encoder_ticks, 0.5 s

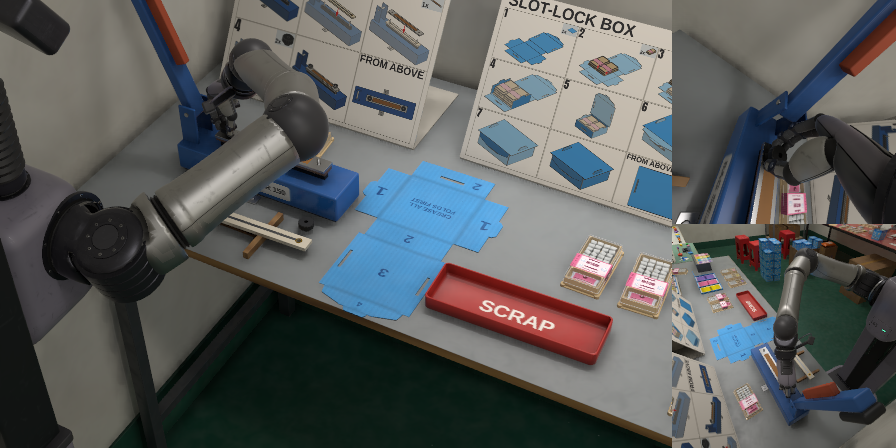R joints 112 30 60 89 -58 -39 -20, 541 12 97, 0 -2 -100, 44 90 -2, 17, tips 14 23 104, 20 51 105, 6 54 105, -8 36 47. Torso joints 692. Camera -685 -938 1239, 64 38 -67, 49 -87 -3
3328,2393,2734,3064,1388,1610,1825,17,14,23,104,20,51,105,6,54,105,-8,36,47,692

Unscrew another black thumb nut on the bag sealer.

3141,2249,2953,2670,1556,1117,1077,1,15,57,88,18,38,99,5,37,96,-8,36,47,693
